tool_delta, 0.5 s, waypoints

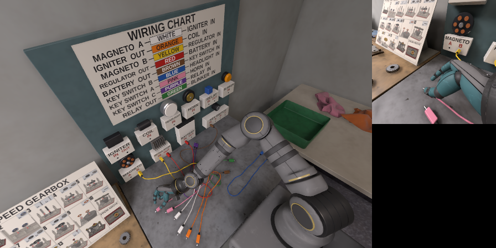R -184 751 292, -40 76 -51, -79 0 61, 12, tips 13 22 105, 12 57 106, 5 36 62. Base. Camera 800, -6 69 72, 100 8 0

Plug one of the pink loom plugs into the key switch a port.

R473499529501501499499t500500500i500500500m500500499
